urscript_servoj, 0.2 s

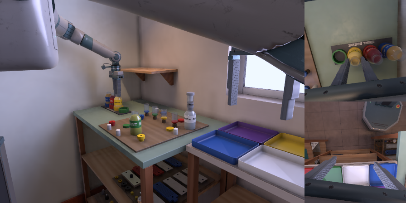R joints 54 51 -47 114 -105 111 -128, 541 -324 252, 0 0 -100, 0 100 0, 128. L joints 91 79 -121 80 96 -61 11, 477 694 117, 0 0 -100, -21 98 0, 38. Torso joints 838. Base. Camera 133 -619 374, 41 88 -23, 90 -43 -3
servoj([0.9405, 0.8864, -0.8144, 1.9932, -1.8409, 1.9326, -2.2336]) # right
rq_move(0) # right
servoj([1.5941, 1.3811, -2.1127, 1.3904, 1.6787, -1.0599, 0.1957]) # left
rq_move(179) # left
set_torso([0.838])
set_base([0.000, 0.000, 0.0000])

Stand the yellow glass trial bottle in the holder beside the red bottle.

servoj([1.5882, 1.3771, -2.1133, 1.3844, 1.6866, -1.0551, 0.1901]) # left
rq_move(155) # left
set_base([0.000, 0.000, -0.0003])
